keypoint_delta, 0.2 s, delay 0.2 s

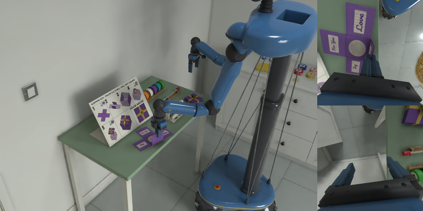R 286 1213 2257, 0 100 0, -56 0 -83, 94. L 11 1282 1526, -1 100 2, 63 2 -77, 5. Base. Camera 1356, 1 57 82, 100 -1 0

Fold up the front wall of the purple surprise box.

R500500500 L493500495493499501506500497 B500500500
